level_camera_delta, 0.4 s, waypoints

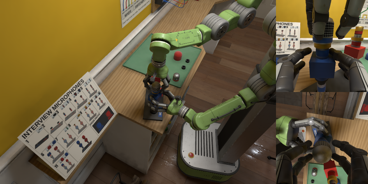R 93 720 655, 1 100 0, -94 0 33, 46, tips 19 -30 147, 18 31 146, -18 31 146, -18 -31 147. L 95 788 652, -78 0 62, 62 0 78, 39, tips 18 22 148, 18 -32 148, -18 -50 147, -18 50 147. Base. Camera 946, 0 76 65, 100 0 0

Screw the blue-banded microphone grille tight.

R500500501t500500500i500500500m500500500r500499500 L500500501500500500470t500477494i500516499m500500499r500500499 B500500500
